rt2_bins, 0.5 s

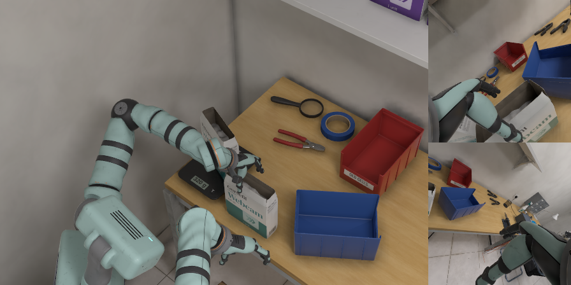R 466 41 331, 0 0 -100, 100 0 0, 81, tips 13 -10 103, 18 89 104, 3 89 105. L 508 371 199, 12 -13 -98, -71 -71 1, 79, tips 13 6 104, 17 -86 105, 4 -85 106. Camera 445 -734 1674, -2 65 -76, 100 -6 -7

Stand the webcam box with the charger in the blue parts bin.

0 128 128 128 128 128 128 0 128 128 128 128 128 128 128 128 128 128 128 99 108 106 126 72 128 117 128 127 136 128 128 137 128
